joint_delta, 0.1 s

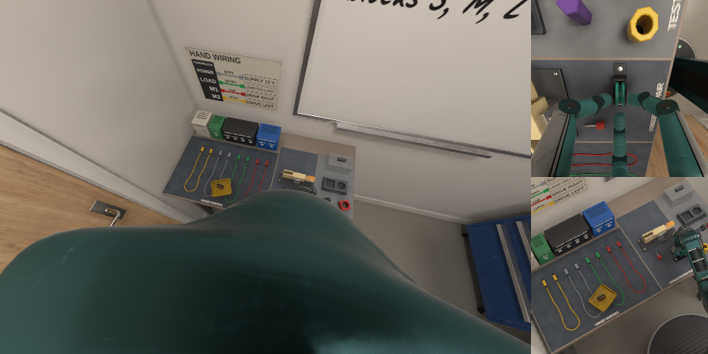R joints 13 -12 107 -12 -57 -161, 362 -86 62, 0 0 -100, -87 49 0, 27, tips 0 -22 152, 19 11 153, -18 11 152. Torso joints 811. Camera 89 15 883, 41 11 -91, 25 -97 0

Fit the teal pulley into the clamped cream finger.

R500500490499510503501t500500500i500500500m500500500
